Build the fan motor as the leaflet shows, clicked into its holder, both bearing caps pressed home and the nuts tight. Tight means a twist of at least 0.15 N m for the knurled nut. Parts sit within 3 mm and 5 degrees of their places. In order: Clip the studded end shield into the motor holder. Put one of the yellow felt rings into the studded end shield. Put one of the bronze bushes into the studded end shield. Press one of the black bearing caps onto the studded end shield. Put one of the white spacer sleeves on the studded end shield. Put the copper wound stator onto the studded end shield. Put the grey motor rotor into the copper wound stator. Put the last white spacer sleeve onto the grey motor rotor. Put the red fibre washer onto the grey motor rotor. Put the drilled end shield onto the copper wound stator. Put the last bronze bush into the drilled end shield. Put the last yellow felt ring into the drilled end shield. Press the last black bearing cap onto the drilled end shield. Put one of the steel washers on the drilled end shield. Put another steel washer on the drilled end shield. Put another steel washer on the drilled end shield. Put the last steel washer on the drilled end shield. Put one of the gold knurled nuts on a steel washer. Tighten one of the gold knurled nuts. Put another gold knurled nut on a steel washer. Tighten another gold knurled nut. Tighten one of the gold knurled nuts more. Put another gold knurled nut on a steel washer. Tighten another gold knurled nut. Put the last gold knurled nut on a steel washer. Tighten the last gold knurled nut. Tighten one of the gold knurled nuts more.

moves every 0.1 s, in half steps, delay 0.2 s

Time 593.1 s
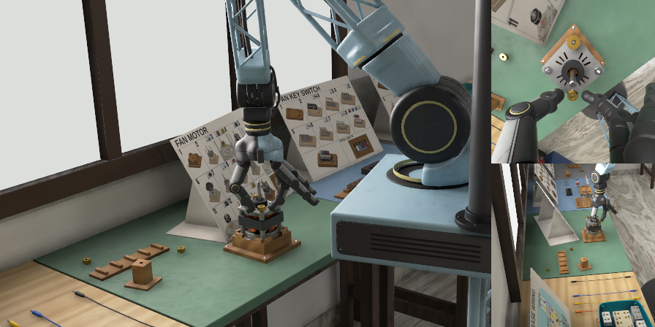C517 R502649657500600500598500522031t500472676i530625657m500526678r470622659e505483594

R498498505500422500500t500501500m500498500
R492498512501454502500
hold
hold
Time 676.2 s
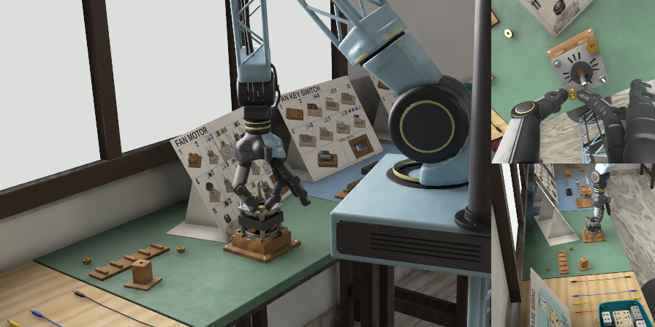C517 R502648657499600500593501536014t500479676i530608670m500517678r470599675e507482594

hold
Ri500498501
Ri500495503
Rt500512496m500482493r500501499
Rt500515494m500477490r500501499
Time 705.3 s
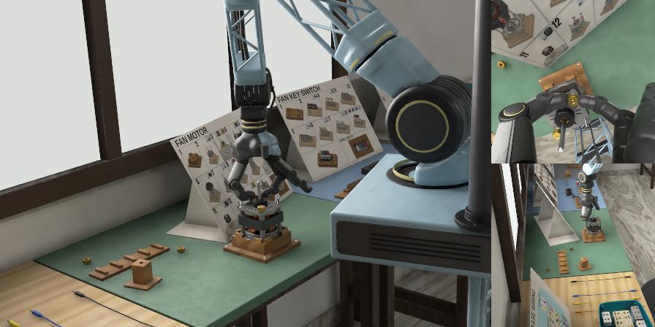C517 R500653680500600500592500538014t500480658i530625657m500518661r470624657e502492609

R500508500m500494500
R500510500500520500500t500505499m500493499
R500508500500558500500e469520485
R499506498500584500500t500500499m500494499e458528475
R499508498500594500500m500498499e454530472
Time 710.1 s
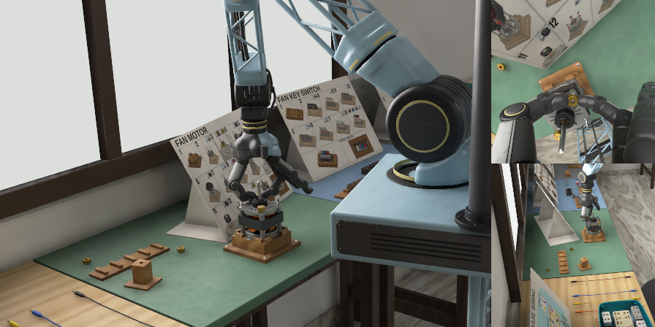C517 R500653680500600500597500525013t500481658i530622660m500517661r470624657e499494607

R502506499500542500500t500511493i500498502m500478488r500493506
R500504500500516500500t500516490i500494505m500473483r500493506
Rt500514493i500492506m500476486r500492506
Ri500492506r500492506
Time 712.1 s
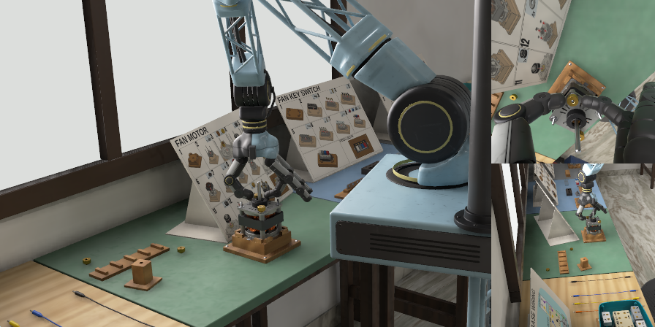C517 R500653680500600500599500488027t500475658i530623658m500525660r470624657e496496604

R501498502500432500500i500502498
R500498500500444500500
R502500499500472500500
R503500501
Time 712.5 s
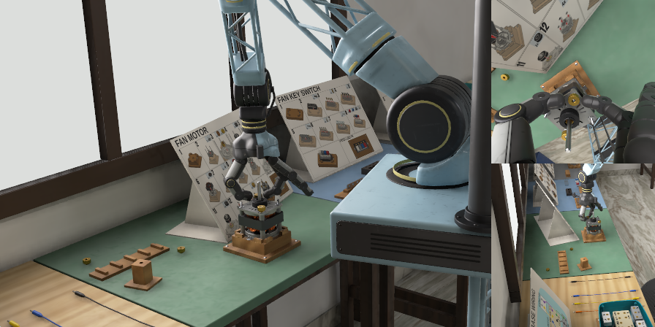C517 R500653679500600500595500532027t500474658i530623659m500524660r470625657e501493607

R500500500i500503497
hold
R500500500500500500500
hold
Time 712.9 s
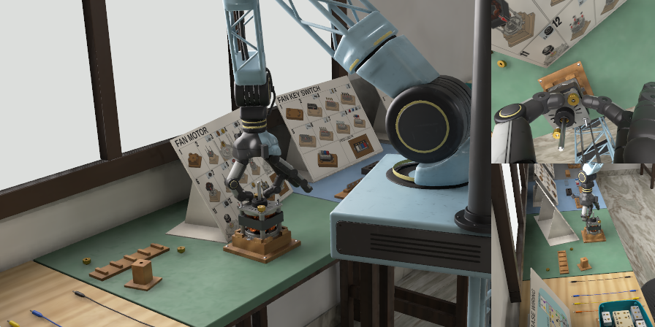C517 R500653679500600500592500538027t500474658i530623659m500524660r470625657e502493608

hold
R500500500500484500500
R501500502500472500500
R501500502500480500500
R500500500500492500500
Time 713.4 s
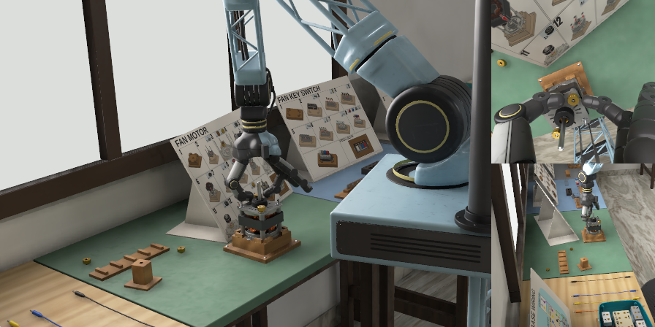C517 R500653679500600500589500546027t500474658i530622659m500524660r470625657e503492609

hold
hold
Rt500502500i500502498m500498500
Rt500505500m500495500
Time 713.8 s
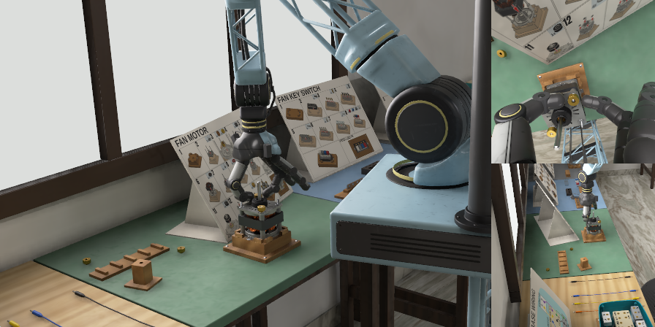C517 R500653680500600500586500551027t500474658i530622659m500524660r470625657e503492609

R502502499m500495500
Rt500504500i500503497m500495500
Rt500503500m500495500
Rt500503500m500494500
Rt500504499m500494499
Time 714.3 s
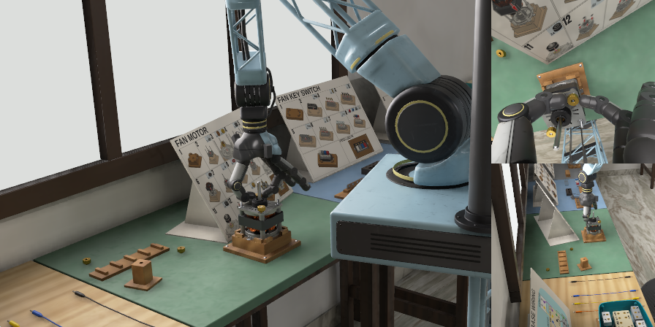C517 R500653679500600500586500551017t500479658i530621660m500519661r470625657e503492609

Rt500504499m500494499
Rt500504499m500494499
Rt500504500m500494499
Rt500504500m500494499
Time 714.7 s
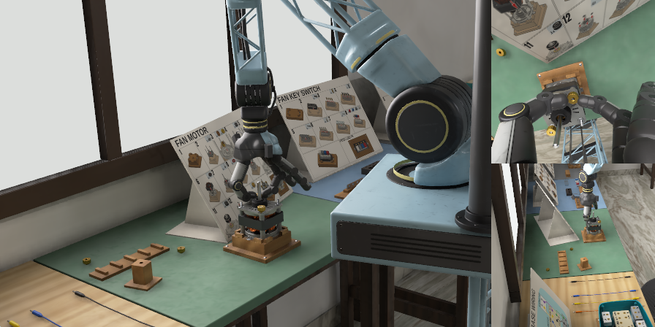C517 R501653679500600500586500551013t500480658i530621660m500516661r470625657e504491609

R496504506t500504500m500498499
R496508506497506499500t500505499
R496506506497536499500m500498499
R496506506497566499500t500500499m500498499
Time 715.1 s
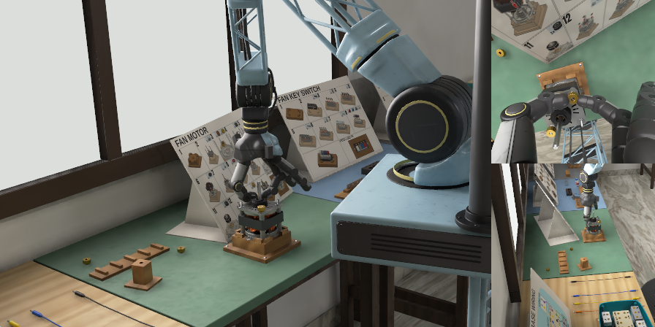C517 R501653679499600501586500551011t500482659i530621660m500517661r470625657e504492609

R497504508500582500500t500506496i500502498m500488494r500497503
R499504507500584500500t500512493i500498501m500479488r500494505
R501504506500586500500t500516491i500495504m500473484r500493506
R501504506498580501500i500494505m500476486r500492506
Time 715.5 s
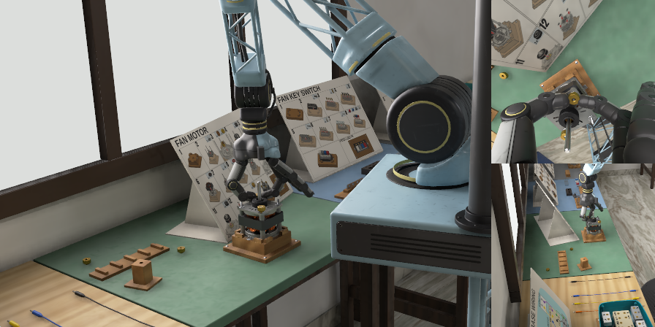C517 R500654679499600500600500505009t500483657i530620661m500515659r470623658e497495605

R500504511500550500500i500495503r500492506
Ri500496502m500480489r500492506
R511502524500504500500t500511496i500496502m500484492r500492505
R521506521t500495506i500515488m500506507r500512490
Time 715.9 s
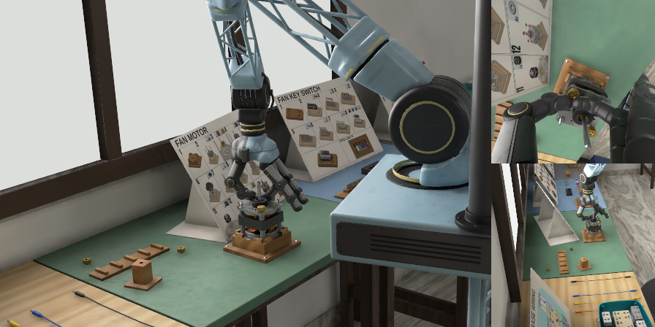C517 R498654676500600501592500462000t500489653i530610668m500504654r470614666e491498599

Rt500499505m500504507
hold
R500506500500500500500t500503502m500510506r500504497 B500500500
Rt500503501
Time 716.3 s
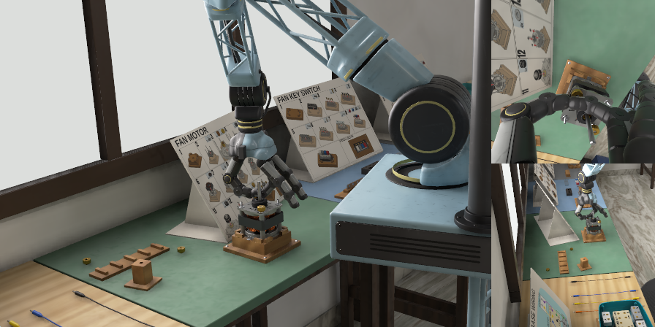C517 R498651679500600501592500461000t500483656i530622659m500504655r470622659e491498600

R497510497r500501500
hold
R501508497
hold
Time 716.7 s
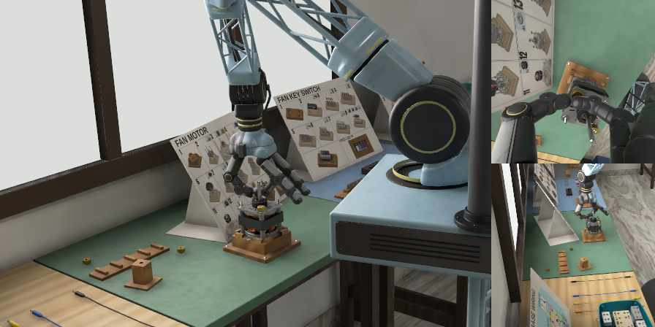C517 R498651679501600501592500461000t500485658i530624657m500508655r470625657e491498599

Rm500503505
hold
Rm500501504
hold
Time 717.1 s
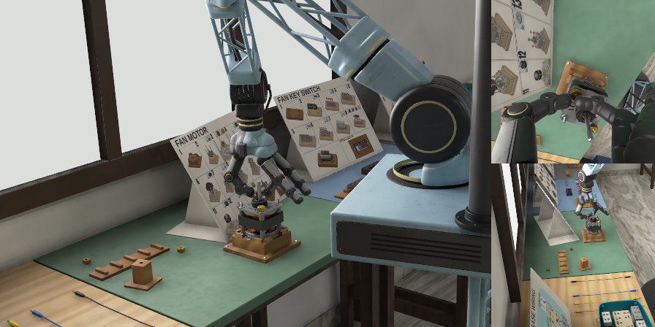C517 R498651679501600501592500461004t500485658i530624657m500512657r470625657e491498599

R497510499
hold
R498512501
Rm500501503
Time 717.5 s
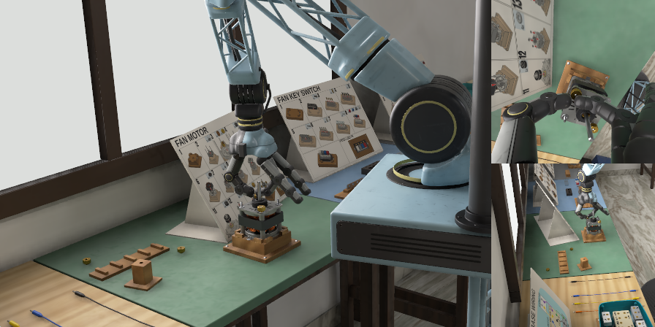C517 R498651679501600501592500461003t500485658i530624657m500512657r470625657e491498598

hold
hold
hold
hold
hold
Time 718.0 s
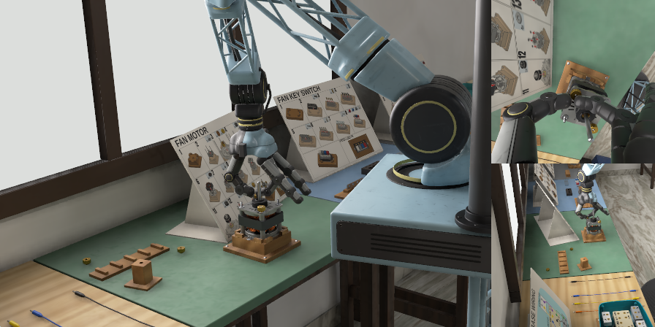C517 R499651679501600501592500461003t500485658i530624657m500511657r470625657e491498599

hold
hold
hold
hold
hold
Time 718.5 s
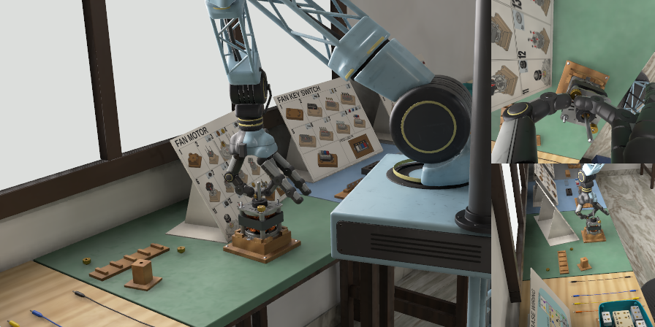C517 R499651679501600501592500461003t500485658i530624657m500511657r470625657e491498599

hold
hold
hold
hold
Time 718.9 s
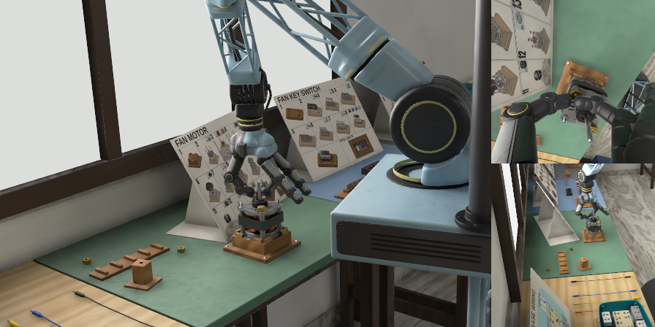C517 R499651679501600501592500461003t500485658i530624657m500511657r470625657e491498599

hold
hold
hold
hold
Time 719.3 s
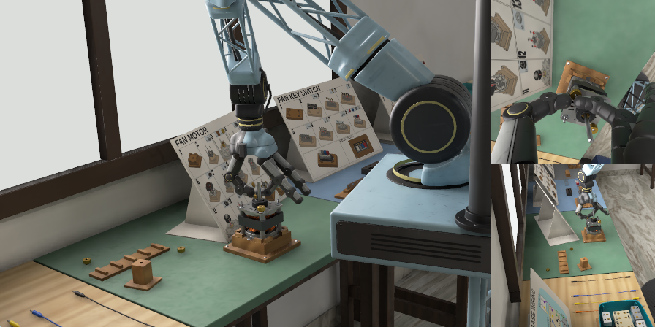C517 R499651679501600501592500461003t500485658i530624657m500511657r470625657e491498599

hold
hold
hold
Rm500502504
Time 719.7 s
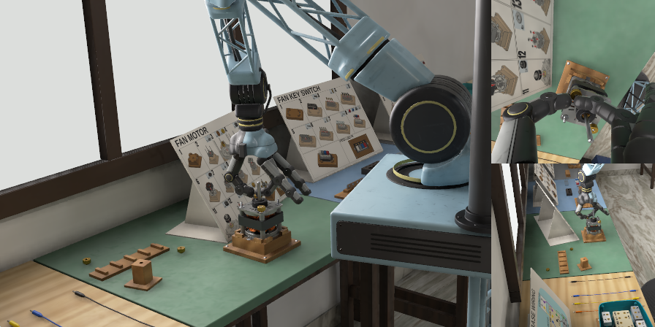C517 R498651679501600501592500461003t500485658i530624657m500511657r470625657e491498599

hold
hold
hold
hold
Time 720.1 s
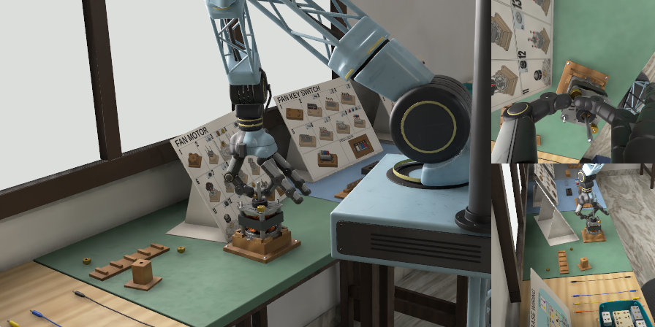C517 R498651679501600501592500461002t500485658i530624657m500511657r470625657e491498599

hold
hold
hold
hold
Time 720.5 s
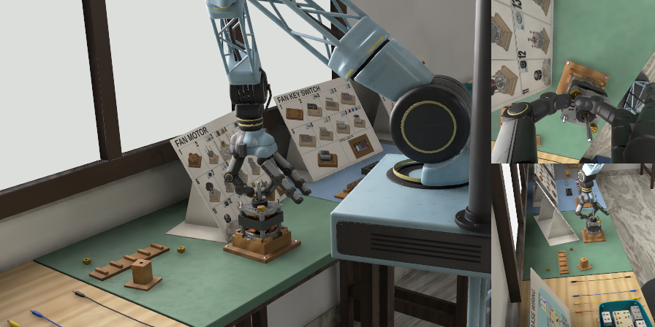C517 R499651679501600501592500461003t500485658i530624657m500511657r470625657e491498599

hold
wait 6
R497506499t500495500m500506503
R497502499t500492500m500510503
R498496501499498503500t500489500m500513503
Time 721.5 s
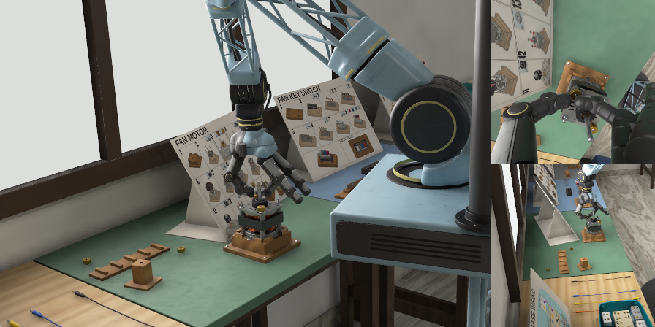C517 R499651679501600501592499461003t500485658i530624657m500512657r470625657e491498599

R500492500497494503500
R503490501498486501500
R505490502500480500500m500502500
R503494503500480500500m500499500
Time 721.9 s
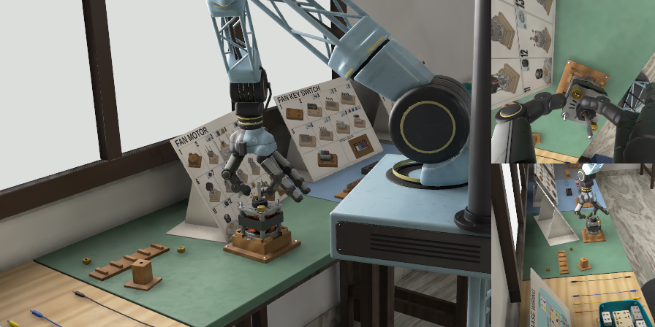C517 R498649679500600500594500466027t500475658i530624657m500525660r470625657e493496599

R503498503500482500500m500499500
R503500501500478500500
R504500498500474500500
R507500501500472500500
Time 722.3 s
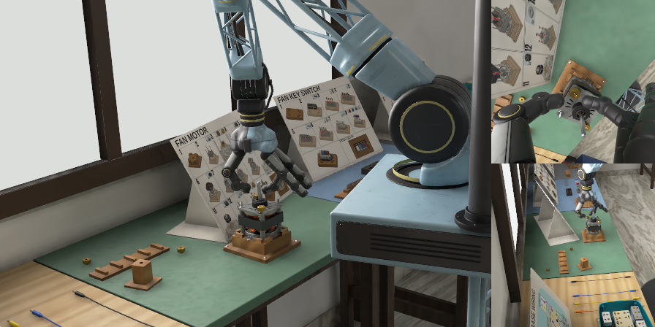C517 R499649679500600500598500479028t500473658i530624657m500524660r470625657e495494601

R505502502500470500500
R503502501500470500500
R504502500500470500500
R504506500498470501500
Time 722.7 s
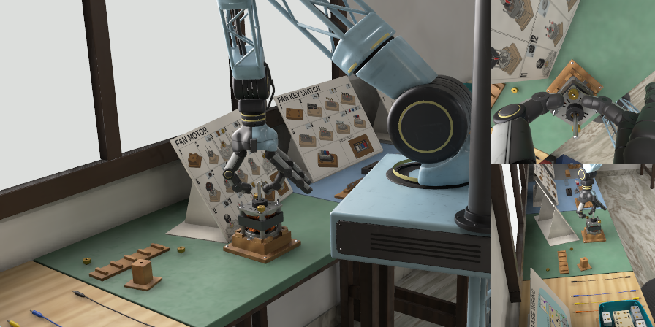C517 R500649679500600500600500501028t500473658i530624657m500524660r470625657e499493603

R503508501500470500500
R500510500500470500500
R499512498500472500500
R500510500500478500500
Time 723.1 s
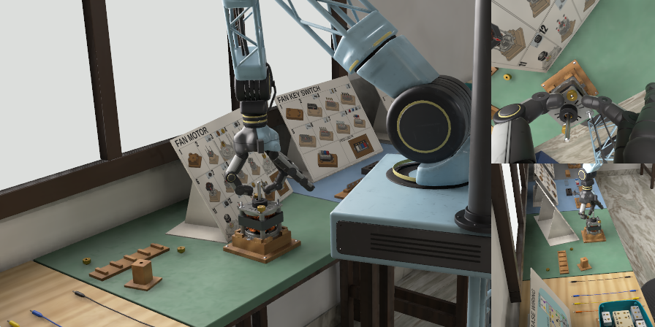C517 R501650680500600500597500524028t500473658i530624657m500524660r470625657e501492606

R501508502500484500500
hold
hold
hold
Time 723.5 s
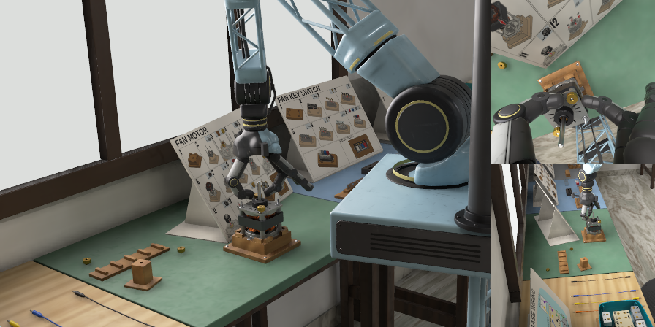C517 R501652680500600500592500538028t500473658i530624657m500524660r470625657e503492608

hold
hold
R500502500500508500500
R500504500500516500500
R498504501500518500500
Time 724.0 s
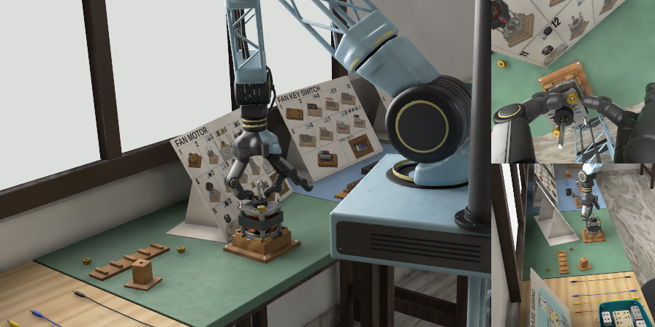C517 R501652680500600500593500536028t500473658i530624657m500524660r470625657e502492608

R498504501500516500500
R500502500500510500500
R500502500
hold
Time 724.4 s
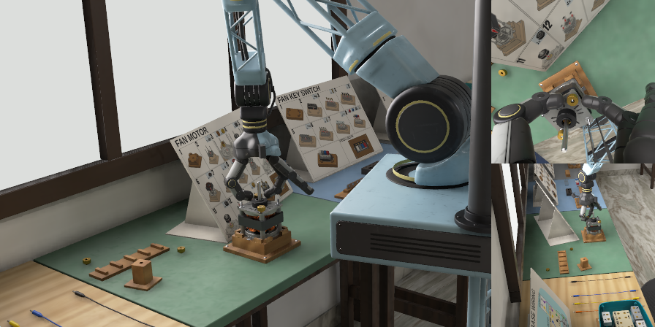C517 R500653680500600500597500525028t500473658i530624657m500524660r470625657e501493608

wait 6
Rt500504500m500497500
Rt500505500m500495500
Rm500495500
Rt500504500m500495500
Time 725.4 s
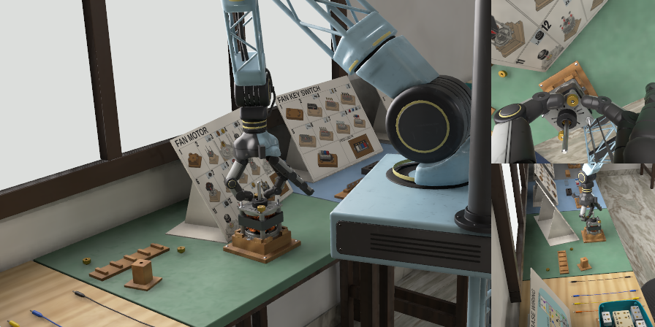C517 R500653680500600500597500525023t500476658i530624657m500522660r470625657e501493608

Rm500495500
R502500499t500503500m500495500
Rt500504500m500495500
Rt500504500m500494500
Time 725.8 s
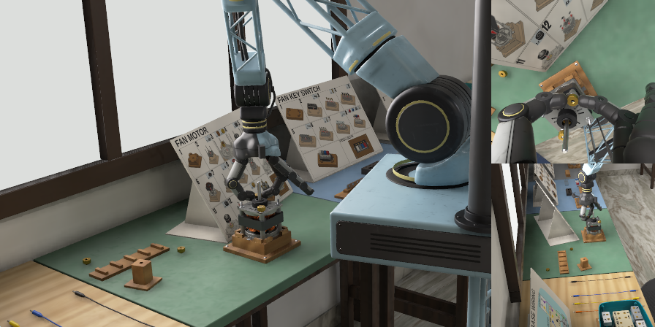C517 R500653680500600500597500525015t500479658i530624657m500517660r470625657e501493608

R500502500t500505500
R500504500t500501499m500500499
R498506501500522500500t500504497i500498502m500492495r500498501
R499506503500558500500t500510494i500494505m500483490r500495505
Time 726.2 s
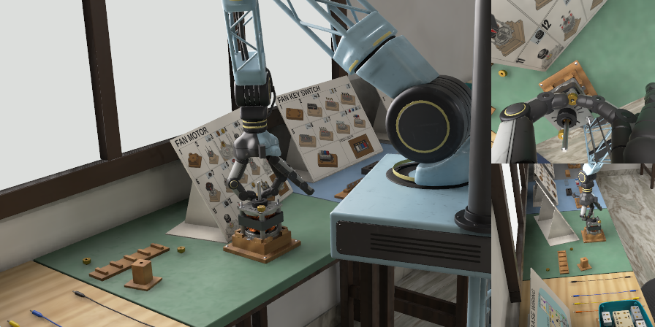C517 R501653679500600500597500525012t500481659i530624657m500515661r470625657e501493608

R499504503500562500500t500513492i500493506m500478487r500493506
R498502501500534500500t500513494i500492506m500479489r500492506
Rt500511495i500492506r500492506
Rt500497502i500507494m500500501r500507494
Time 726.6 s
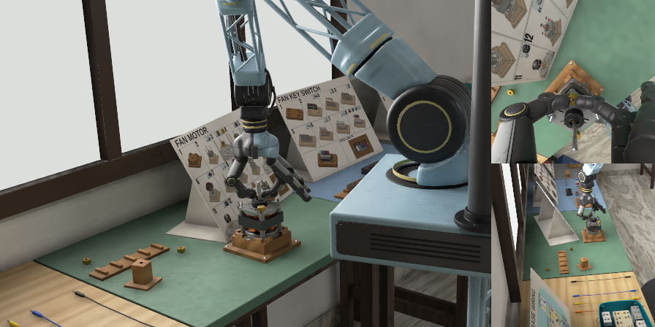C517 R500653679500600500600500491006t500483655i530617663m500513658r470617663e497496605

R500506500t500502500i500506496m500492497r500506495
R500506500500500500500t500508498i500498501m500484492r500498501
Rt500511495i500491507m500480489r500492506
R499504498t500506497i500495503m500488493r500496503
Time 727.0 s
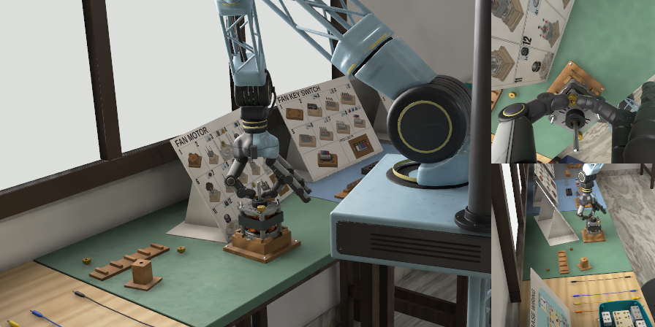C517 R501653680499600500600501490007t500483656i530617663m500513658r470617663e497495605

Rt500498501i500505496m500501499r500505496
R499502498t500492503i500511491m500510502r500510492
Rt500491503m500511503r500509493
R500502500t500494502
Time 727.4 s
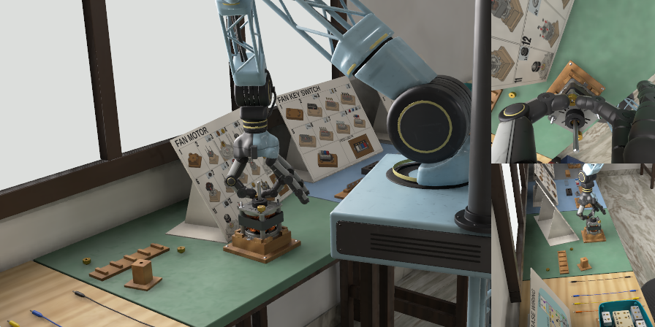C517 R500653679500600500600500490014t500480656i530619661m500517658r470620661e497495605

R501500502500494500500t500497501m500503501
R500498500500462500500t500499500e510492508
R500498500500432500500e523486516
R500500500500448500500
